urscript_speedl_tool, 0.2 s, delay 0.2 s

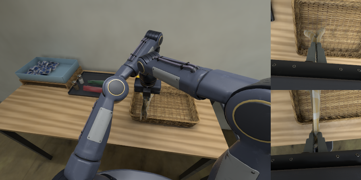R 55 454 395, 3 99 14, 99 0 -15, 8. L 84 456 570, -1 100 -1, 99 0 -15, 2. Base. Head 8 45. Camera 725, 0 71 70, 100 0 0

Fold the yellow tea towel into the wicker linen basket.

speedl(in_tool([-0.001, -0.002, -0.001, 0.00, 0.00, 0.00]), a=5) # right
rq_move(244) # right
speedl(in_tool([-0.002, -0.002, -0.001, 0.00, 0.00, 0.00]), a=5) # left
rq_move(249) # left
set_base([-0.001, -0.007, 0.00])
set_head([0.00, 0.00])
